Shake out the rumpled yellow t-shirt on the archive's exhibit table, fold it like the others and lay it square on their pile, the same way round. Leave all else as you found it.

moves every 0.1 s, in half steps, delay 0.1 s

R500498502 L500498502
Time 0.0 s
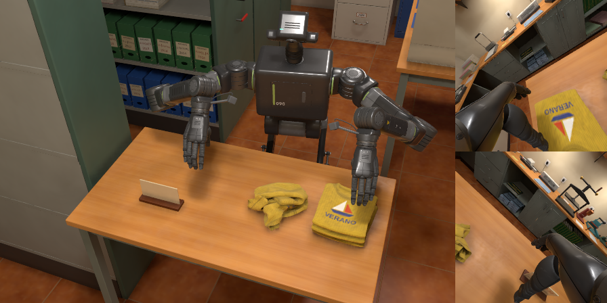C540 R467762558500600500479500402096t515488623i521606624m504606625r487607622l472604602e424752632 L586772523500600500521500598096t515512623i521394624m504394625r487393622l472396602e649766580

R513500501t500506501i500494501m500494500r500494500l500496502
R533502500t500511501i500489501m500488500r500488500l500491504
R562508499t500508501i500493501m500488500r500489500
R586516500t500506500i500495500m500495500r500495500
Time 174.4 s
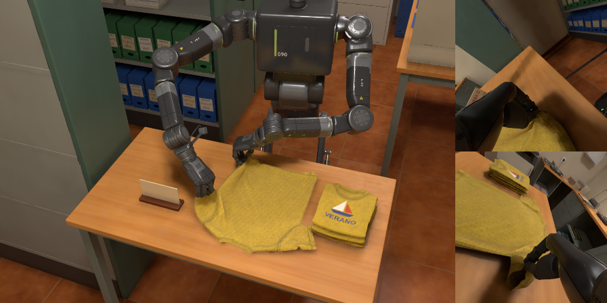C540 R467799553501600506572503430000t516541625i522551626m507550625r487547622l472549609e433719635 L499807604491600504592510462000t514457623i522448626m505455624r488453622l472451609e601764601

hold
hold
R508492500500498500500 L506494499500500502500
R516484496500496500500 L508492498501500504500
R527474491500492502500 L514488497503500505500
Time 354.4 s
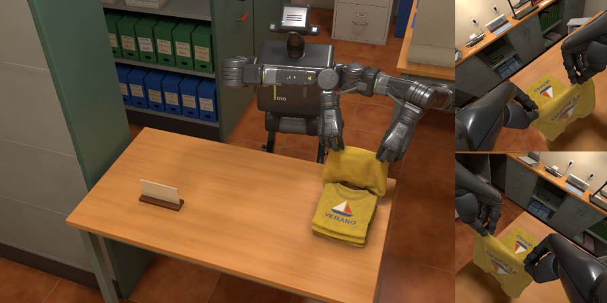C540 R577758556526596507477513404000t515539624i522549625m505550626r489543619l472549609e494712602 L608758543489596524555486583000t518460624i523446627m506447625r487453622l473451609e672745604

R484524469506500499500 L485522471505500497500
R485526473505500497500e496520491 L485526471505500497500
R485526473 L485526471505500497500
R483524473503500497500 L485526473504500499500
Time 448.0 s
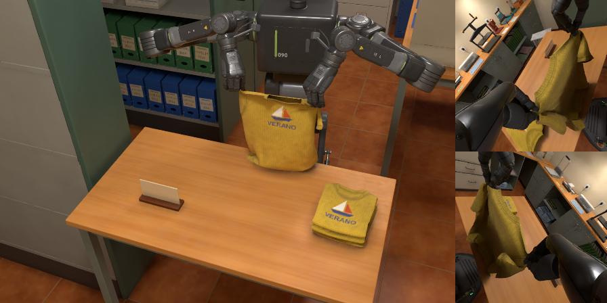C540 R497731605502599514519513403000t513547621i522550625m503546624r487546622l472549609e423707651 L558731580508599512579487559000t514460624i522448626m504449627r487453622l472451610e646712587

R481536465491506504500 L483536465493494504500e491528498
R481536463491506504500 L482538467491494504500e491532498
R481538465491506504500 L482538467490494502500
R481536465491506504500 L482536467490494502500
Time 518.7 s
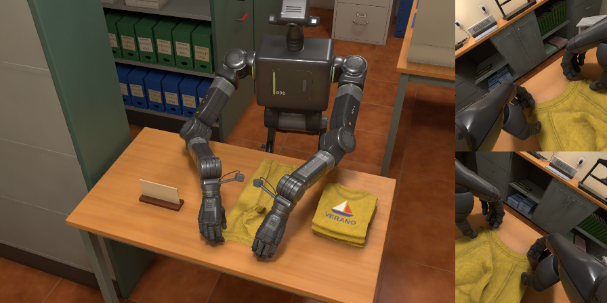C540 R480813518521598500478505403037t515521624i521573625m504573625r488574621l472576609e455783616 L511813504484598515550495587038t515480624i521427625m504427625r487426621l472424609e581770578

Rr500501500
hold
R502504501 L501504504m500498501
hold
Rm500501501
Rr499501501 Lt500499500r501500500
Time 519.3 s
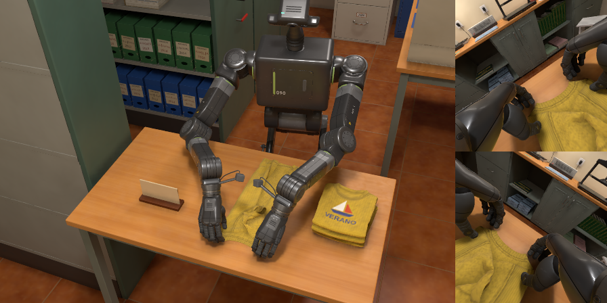C540 R480813518521598500478505403037t515521624i521573625m504573625r488574621l472576609e455783616 L511814504484598514549495587038t515480624i521427625m504427625r487426621l472424609e581770578

Rm499501501
hold
Rt500501500i500499500m500499501r500499500l500498500 Lt500499500i500501500m500500501r500501500l500503500
R501504504t500504500i500496500m500495500r500495500l500495500 L503504505t500496500i500505500m500504500r500504500l500506500
R501504506l500495500 L504504507
R502504510t500504500i500496500m500495500r500495500l500495500 L504504509t500496500i500505500m500505500r500504500l500505500
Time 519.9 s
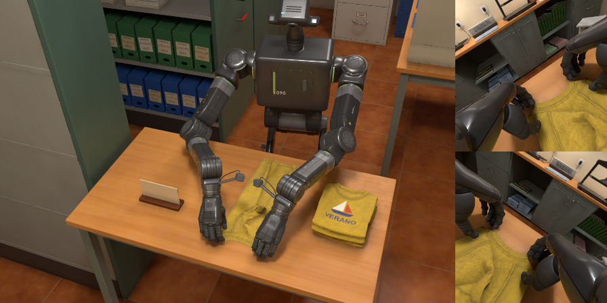C540 R480813518521598500478505403032t515523624i521570625m504570625r487571622l472572609e455783616 L511814504484598514550495587032t515477624i521431625m504429625r488429621l472429609e582771578

R502504510t500503500i500496500m500495500r500495500l500495500 L506502509t500496500i500505500m500504500r500504500l500505500
R502502510t500503500i500496500m500496500r500495500l500495500 L506502509t500496500i500505500m500504501r500504500l500505500
R502502510t500503500i500496500m500496500r500495500l500495500 L506502509t500496500i500505500m500504501r500504500l500505500
R504502509t500503500i500496500m500496500r500495500l500495500 L506504509t500496500i500505500m500504500r500504500l500505500
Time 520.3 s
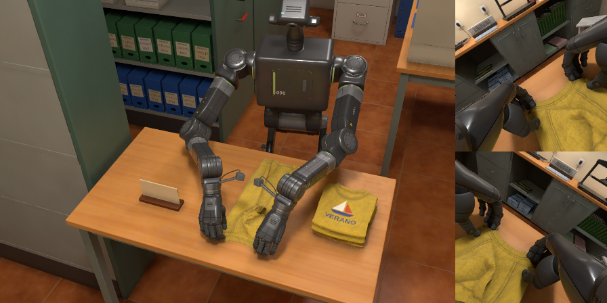C540 R480813519521598500478505403024t515526624i521566625m504565625r488566621l472566609e455784617 L512814505484598514550495587024t515473624i521436625m504433625r488433621l472434609e583772578

R504504509t500503500i500496500m500496500r500495500l500495500 L506504509t500496500i500505500m500505500r500504500l500505500
R504504509t499503500i500496500m500496500r500495500l500495500 L506504509t500496500i500505500m500505500r500504500l501505500
R502504510t499503500i500496500m500496500r500495500l500495500 L506504509t500496500i500505500r500504500l501505500
Rt500503500i500496500m500496500r500496500l500495500 Lt500496500i500505500m500504500r500504500l500505500
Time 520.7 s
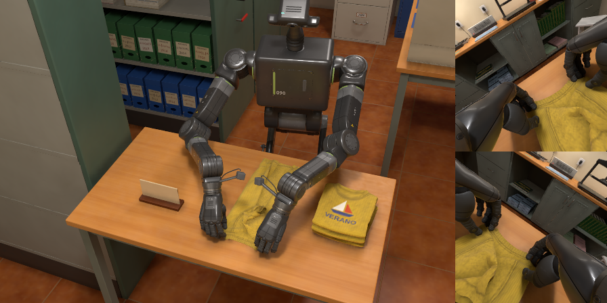C540 R481814520521598500478505403015t515531624i521561625m504560625r488559621l472559609e454784618 L512814506484598515550495587012t515468624i521442626m504440625r488439621l473441609e585774578

Rt500504500i500495500m500496500r500496500l500495500 Lt500496500i500506500m500504500r500504500l500504500
R503504503i500495500m500496500r500496500l501495500 Lt500496500i500506499m500504500r500504500l500504500
Rt500504500i500495500m500496501r500496500l501495500 L503504503t500495500i500506499m500504500r500504500l500505500
Rt500505500i500494500m500496501r500496500l500495500 Lt500495500i500506499m500504501r500504500l500505500
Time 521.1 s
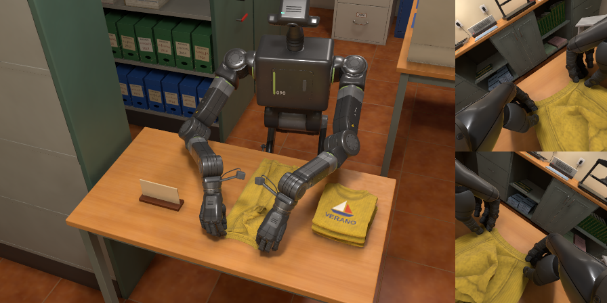C540 R481814521521598500478505403008t515533624i521557626m504556625r488555621l472554609e454785618 L512814507484598515550495587005t515465625i521448626m504443625r488443621l472446609e585774578

Rt500505500i500494500m500496501r500496500l500496500 Lt500494499m500504500r500504500l500505500
R502506501t500506500i500493499m500495500r500496500 L502506501t500498499i500504499m500505500r500504500
Rt500506500i500493498m500495500r500496500 Lm500506500r500504500
Rt499507500m500495500r500496500 Lr500504500
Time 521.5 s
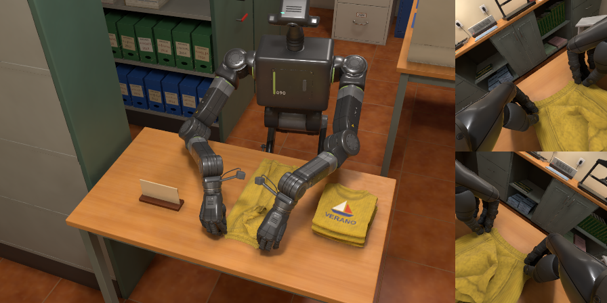C540 R481814521521598500478505403000t516536625i521550625m504551625r488550621l472549609e454784618 L512814506484598515550495587002t515465625i521451625m504447626r488448621l472451609e585774578

Rt499508499 Lm500506499r500504500
Rt500510499r500499500 Lt501483495i499508497m500503498r500504500
Rt500512496i499497499m501497498 Lt503467486i497517492m501507495
Rt503529488i498487495m501492496 Lt506454474i496525487m501511493
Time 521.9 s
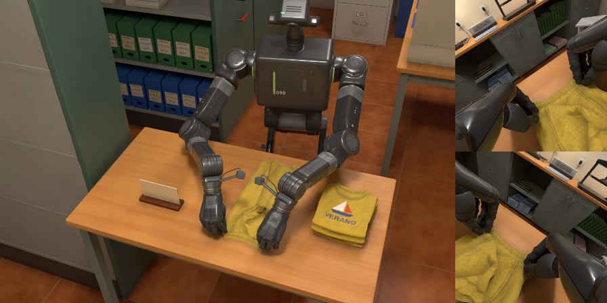C540 R481813520521598500478505403000t515538626i522549625m504550626r488547621l472549609e454784618 L512814507484598515550495587000t516465625i522452625m504450625r488453621l472451609e585774578

Rt505545476i497477488m502486493 Lt506455473i496525486
Rt506548471i496474485m501485492
Lm499512493
Rt509538475i496475486m502488493
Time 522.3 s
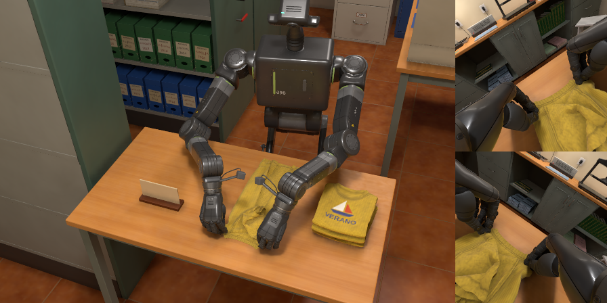C540 R481814521521598500478505403000t513552622i522548625m504546625r488547621l472549609e454784618 L512814507484598515550495587000t516462624i522451625m506450625r488454621l472451609e585774578

hold
Rt507536476
Rt507535476
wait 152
R503500503 L502500501
R503494503 L503494503
R503486503 L503486503
R503478505500498500500 L505478505
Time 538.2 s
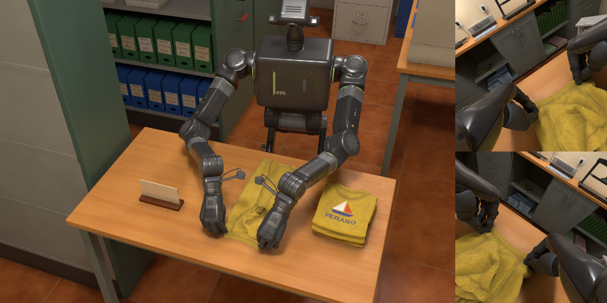C540 R481813521521598501478506403000t514553622i522548625m504546625r488547621l472549609e454784618 L512813507485598515550494587000t516462624i521451625m507450625r488454621l472451609e585774578

R504470507 L506470507t505462479i497522488m498511494
R504470509498500500500 L505468511499500502500t503469485i497518491m498509495
R505470511496500501500 L505470511497500503500t502477491i498514494m499506497
R505472513496500501500 L507472511497498503500t502479492
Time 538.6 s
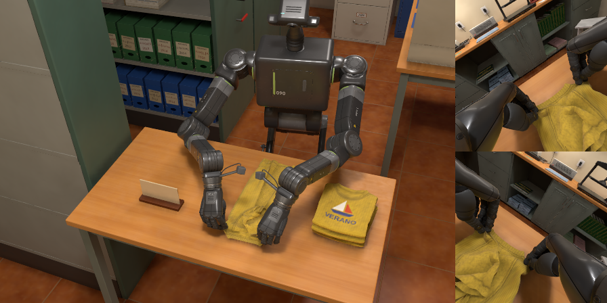C540 R481808522521598500478504403000t514553622i522548625m504546625r488547621l472549609e453783618 L513808508484598514550496587000t516461624i522450626m503451625r488454621l472451609e588774578

R505474513496500501500 L509474512497498503500
R507476513496502501500 L507476513497500503500t502477491
R507480511496502501500 L507482511496500501500
R506486509 L506486507
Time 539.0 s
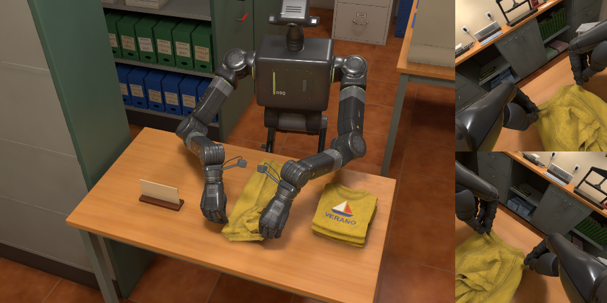C540 R482804524520598497477501403000t514553622i522548625m504546625r488547621l472549609e451783619 L514804510482598511549499587000t516462625i522451625m504451625r488454621l472451609e591776578

R503492505498500500500t501490502i499502500m500504500r500504500l500504500 L503492505498500500500
Rt500490502i500502501
Ri500502501m499504501l500503500
Rt500500498i500496499m499501500
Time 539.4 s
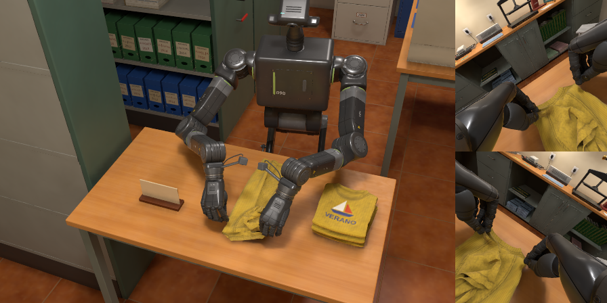C540 R482803525520598496477501403000t514551621i523551626m504548625r488550621l472552609e451783620 L514803510482598510549500587000t516462625i522451625m504451625r488454621l472451609e592776578

Rt499496499i500498499m499502501
Rt498492501i501501500m499503501
Rt498494501
Rt498496501i501502501
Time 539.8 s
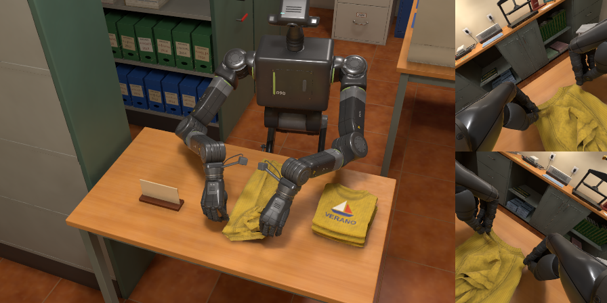C540 R482803525520598496477501403000t514549620i523548625m503547624r488551621l472553609e451783620 L514803510482598510549500587000t516462625i522451625m504451625r488454621l472451609e592776578

Rt498496500i501503501
Ri502503501 L500498500
Rt497495500
Rm499503502
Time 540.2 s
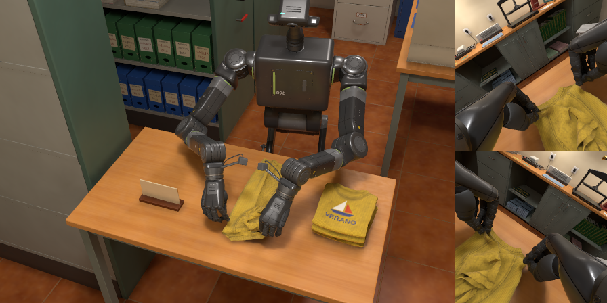C540 R482803525520598496477501403000t514549619i525550626m503548624r488551621l472553609e451783620 L514803510482598511549500587000t516462625i522451625m504451625r488454621l472451609e591776577

hold
R502498500t497493502i500503501m499505502r500502500l500502500
R503498497t497484503i501510502m499512503r499508501l499510501
R502500493t497474502i501521503m499521502r499520502l499519501
R504502491498500500500t499476502i500519502m499521501r500521501l500516500
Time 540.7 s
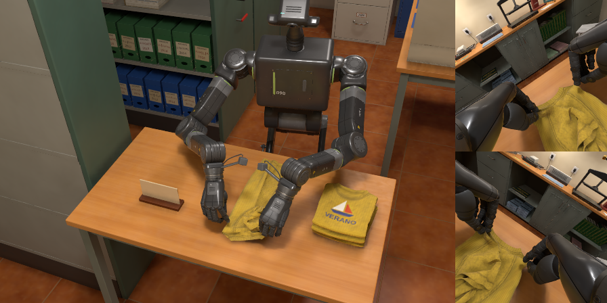C540 R482803524520598496477501403000t512542620i525554627m502553626r487554622l472556610e451783619 L514803510482598510549500587000t516462625i522451625m504451625r488454621l472451609e591776577

R505506486t501485501i500517501m501514499r501513499
R505506486496498501500i499510499r501506498l501507499
R503508487t502498501i499509499
R502508489t502500501i498506498m501501499r500501500
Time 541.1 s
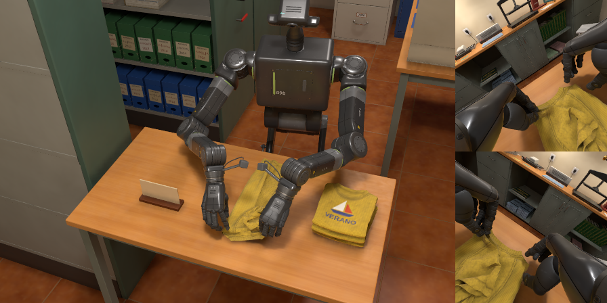C540 R483804522520598495478500402038t512519622i525571629m502573627r487573622l472572610e453783618 L514803510482598510549500587000t516462625i522451625m504451625r488454621l472451609e591776577

R504510491498498500500i498502498m501500499
R504510493t501501501i498498498
R503512495
R503514495498500500500t501501501
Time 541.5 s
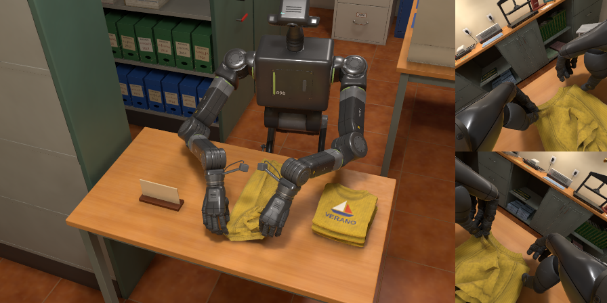C540 R483807519520598494479498402039t514519623i522574626m503573625r488574622l472576609e454784618 L514803510482598510549500587000t516462625i522451625m504451625r488454621l472451609e591776577

R503514495
R503516497498498500500m501500500
R501512498t501500500i499500499
R502510500
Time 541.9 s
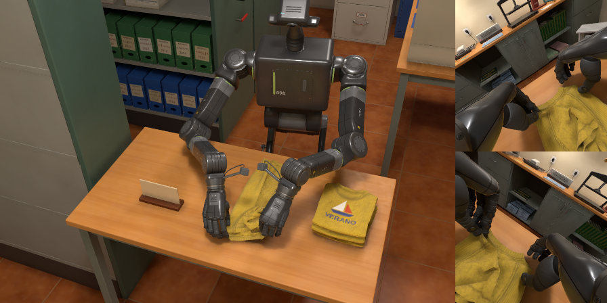C540 R484810518520598493480497402038t514520624i522573626m504573625r487574622l472576609e455785618 L514803510482598510549500587000t516462625i522451625m504451625r488454621l472451609e591776577

R502504500498500500500
hold
hold
hold
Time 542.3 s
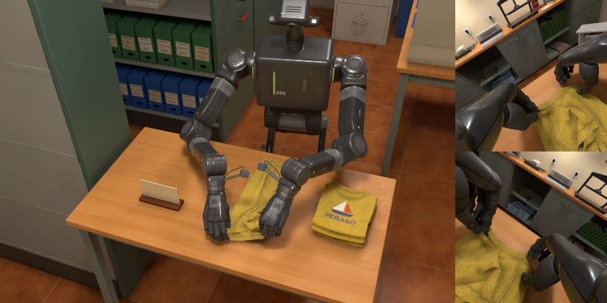C540 R484811518520598492480496402038t515520624i521573625m504573625r487574622l472576609e455786618 L514803510482598510549500587000t516462625i522451625m504451625r488454621l472451609e591776577

R500498502
R500502502
R500504502
R502504501
R502504501
R502504501
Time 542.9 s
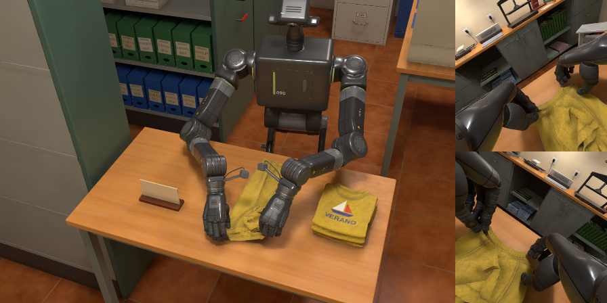C540 R484812518520598492480496402038t515520624i521573625m504573625r487574622l472576609e455786618 L514803510482598510549500587000t516462625i522451625m504451625r488454621l472451609e591776577

R500504502
R500504502
R503506503
R503508503
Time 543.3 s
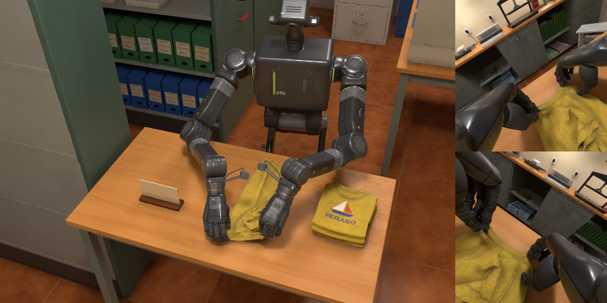C540 R483813518520598492480496402038t515520624i521573625m504573625r487574622l472576609e455786618 L514803510482598510549500587000t516462625i522451625m504451625r488454621l472451609e591776577

R502498501t500500501
hold
hold
Rt500499500
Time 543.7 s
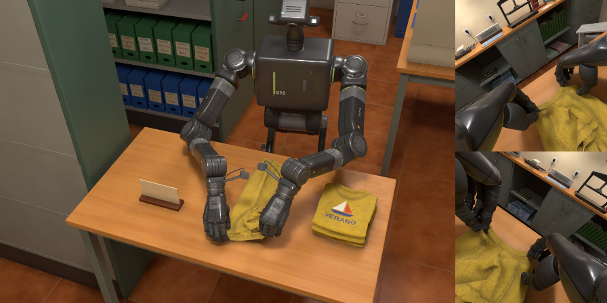C540 R484813518520598493480497402038t515521625i521573625m504573625r487574622l472576609e455786618 L514803510482598511549500587000t516462625i522451625m504451625r488454621l472451609e591776578

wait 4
R502502501
R502504501
hold
hold
R503504503
hold
hold
hold
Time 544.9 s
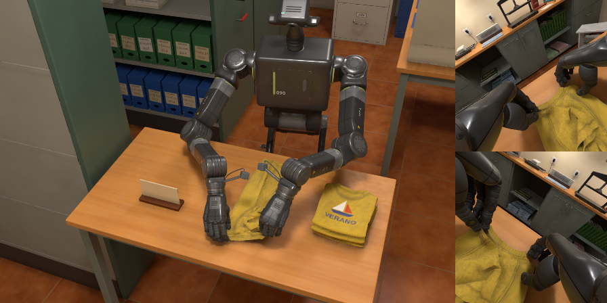C540 R484813518520598493480497402038t515521624i521573625m504573625r487574622l472576609e455786618 L514803510482598510549500587000t516462625i522451625m504451625r488454621l472451609e591776578

Rt500504500i500496500m500495500r500495500l500495500
R503504503504500499500
R503504505506498501500t500505500i500496500m500495500r500495500l500495500
R503504505t500504500i500496500m500495500r500495500l500495500
R504504507502500500500t500504500i500496500m500495500r500495500l500495500
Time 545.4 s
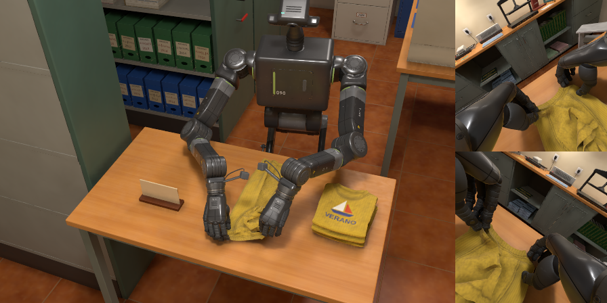C540 R484813518520598495481499402030t515524624i521569625m504568625r488568622l472571609e455786618 L514803510482598510549500587000t516462625i522451625m504451625r488454621l472451609e591776577

R502504510t500505500i500496500m500495500r500495500l500495500
R502506510500500500500i500496500m500495500r500495500l500495500
R504506509t500505500i500496500m500495500r500495500l500495500
R504506507t500505500i500496500m500495500r500495500l500495500
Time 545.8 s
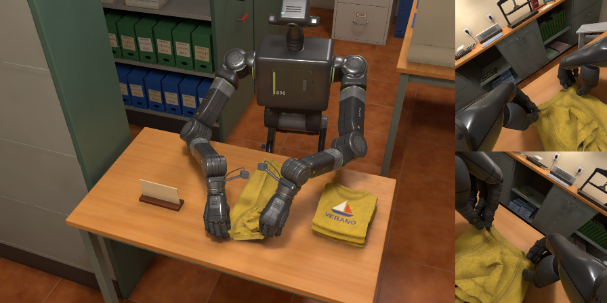C540 R484813519520598496481500402020t515528624i521564625m504562626r488562622l472564609e455786618 L514803510482598510549500587000t516462625i522451625m504451625r488454621l472451609e591776577

R504506509i500495500m500494500r500495500l500495500
Rt500505500i500495500m500494500r500495500l500495500
Rt500505500i500495500m500494500r500495500l500494500
R501508504t500506500i500495500m500494499r500495500l500494500
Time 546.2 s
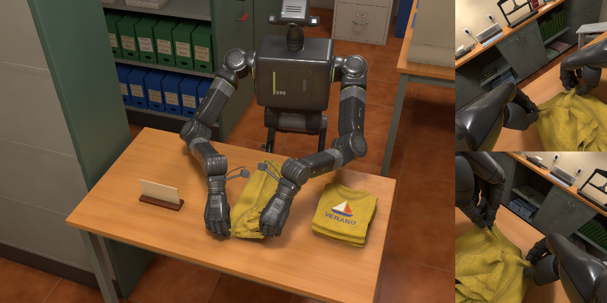C540 R484813520520598495481499402010t515532625i521559626m504556626r487555622l472557609e455787619 L514803510482598510549500587000t516462625i522451625m504451625r488454621l472451609e591776577

Rt500507500i500495500m500493499r500494500l501494500
Rt500504499i500494500m500493499r500494500l501494500
Rt500503499i500493500m500498499r500495500
R503508503i500493499
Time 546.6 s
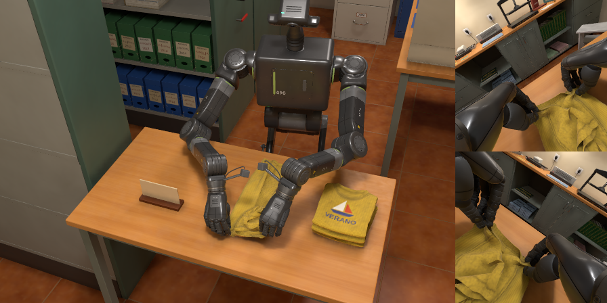C540 R484813520520598495481499402005t515533625i521554626m504553626r487548622l473550610e454787619 L514803510482598510549500587000t516462625i522451625m504451625r488454621l472451609e591776577

Rt500510497i500494498m500496498
Rt502527490i499488494m500491496
Rt505541479i498481489m501486493
Rt506544474i497477487m501486492
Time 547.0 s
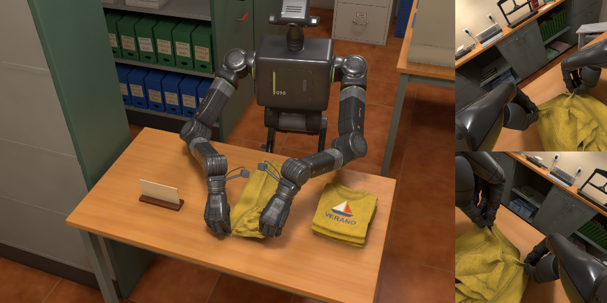C540 R484814520520598495481499402000t515539624i522551625m504551625r487547622l473549609e455787619 L514803510482598511549500587000t516462625i522451625m504451625r488454621l472451609e591776577

Rm501488493
hold
R501504504m501487493
R501504504i497475487
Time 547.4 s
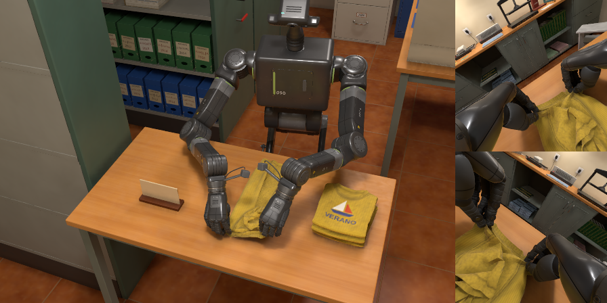C540 R484814520520598495481499402000t514544622i521552626m502550625r487547622l473549609e455787619 L514803510482598510549500587000t516462625i522451625m504451625r488454621l472451609e591776577

hold
hold
Ri497474487
hold
hold
Ri497474486
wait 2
R501500504
R501494504 L501496504
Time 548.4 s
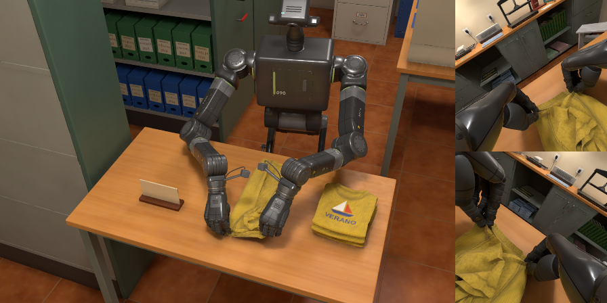C540 R484814520520598495481499402000t514545622i521551626m502550625r487547622l473549609e454787619 L514803510482598510549500587000t516462625i522451625m504451625r488454621l472451609e591776577

R501486504 L503492505498500500500
R501478506 L504490507
R502472508t506531483i497478489m503489495 L506490507
R502470510498502500500t505524488i498482492m503491496 L504490507498500500500
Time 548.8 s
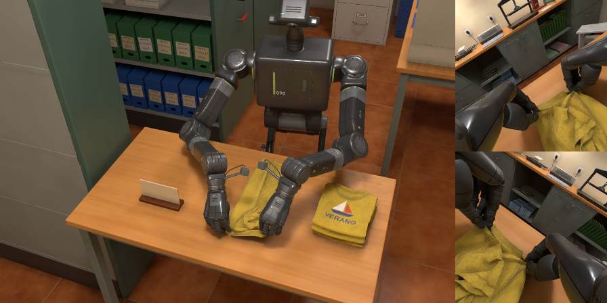C540 R484811521520598496481500402000t514545622i521551626m502550625r487547622l473549609e454786619 L514802511482598510549500587000t516462625i522451625m504451625r488454621l472451609e592776578

R502470508t504517493i498486494m503493497 L506490507
R502470510t504516494 L504490507499498502500
R502470510498500500500 L506490507
R503472512 L506490507498500500500
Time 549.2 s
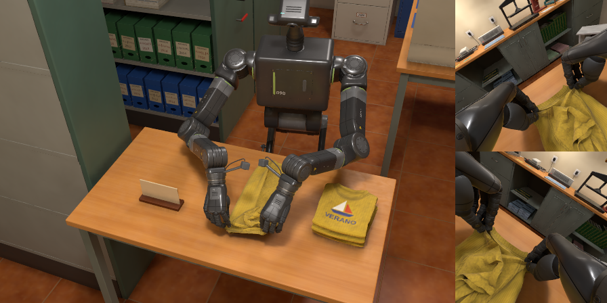C540 R484805523520598495480499402000t513544623i521552626m503552626r487547622l473549609e453785619 L515800512481598509548502588000t516462625i522451625m504451625r488454621l472451609e594777578

R503472514498502500500 L504488509498500500500
R504472516t504516493 L504488509
R504474516 L504488509
R504476516 L506488507498500500500
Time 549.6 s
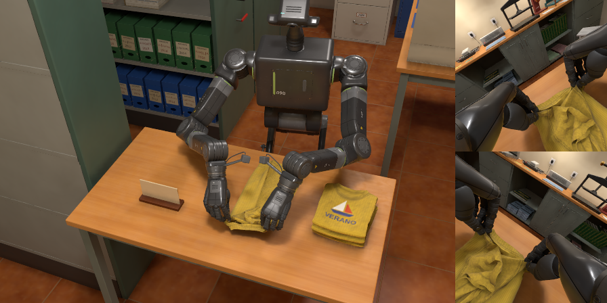C540 R485801525520598493479498402000t513544623i521552626m503552627r487547622l473549609e451784620 L515799513481598508548503588000t516462625i522451625m504451625r488454621l472451609e595777578

R503482514500502500500 L505492505
R504486509 L505494505
R503492505
hold
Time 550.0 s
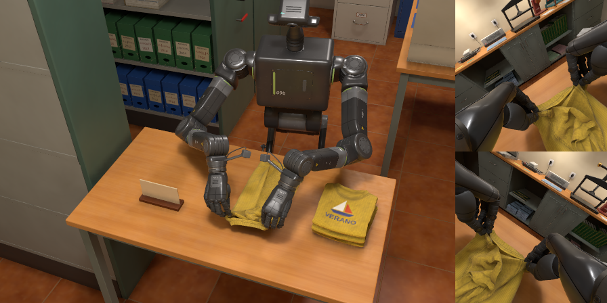C540 R485798527520598493478498403000t513544623i521552626m503552627r487547622l473549609e451784620 L516797514480598507548503588000t516462625i522451625m504451625r488454621l472451609e596778578

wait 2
R500498502498500500500
hold
R503496503 L501494504
R503490505498500500500 L504490507499500502500
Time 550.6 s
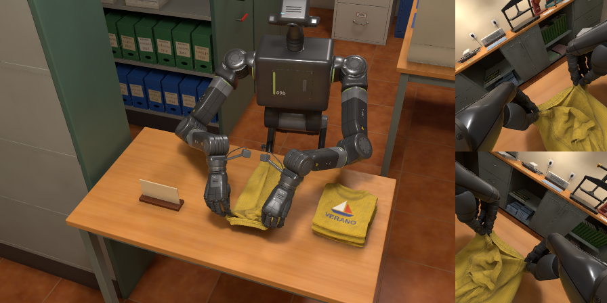C540 R485798527520598492478497403000t513544623i521552626m503552627r487547622l473549609e450784620 L516797514480598507548503588000t516462625i522451625m504451625r488454621l472451609e596778578

R507484511496502501500 L505484511497500503500
R508478517494502501500 L508480517495498503500
R511474522494504501500 L509474520493498504500
R510472524492504502500 L512472524493498504500
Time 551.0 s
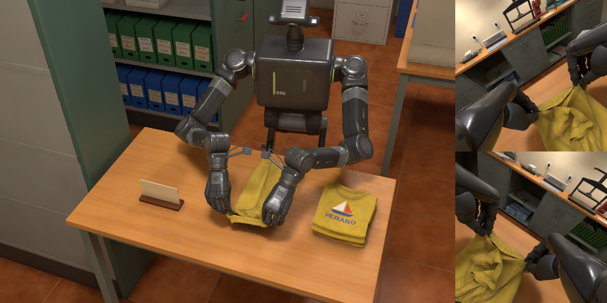C540 R486795529519598490477494403000t513544623i521552626m503552627r487547622l473549609e449784621 L516795516479598504548506588000t516462625i522451625m504451625r488454621l472451609e599779578

R512472526490504502500 L514472525493498504500
R513474528488502503500 L513474530491498506500
R513474528488502503500 L513476528489498507500
R513476528488502503500 L511476528489498507500
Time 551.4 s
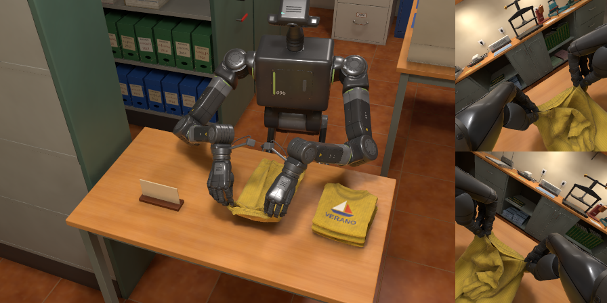C540 R488791533517597483475488404000t513544623i521552626m503552626r487547622l473549609e448785623 L518790520476597499546512588000t516462625i522451625m504451625r488454621l472451609e602781579

R510478524490502502500 L510480524491498504500
R509484520492502502500 L509484520493498504500
R505490513 L508490515
hold
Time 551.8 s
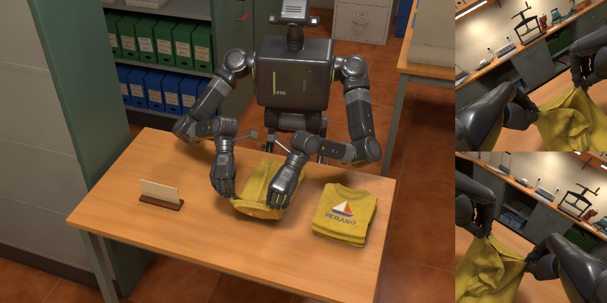C540 R490787538516596476474481406000t513544623i521552626m503552626r487547622l473549609e447787626 L520786524472596492544520587000t516462625i522451625m504451625r488454621l472451609e606784580

hold
R502496501
hold
hold
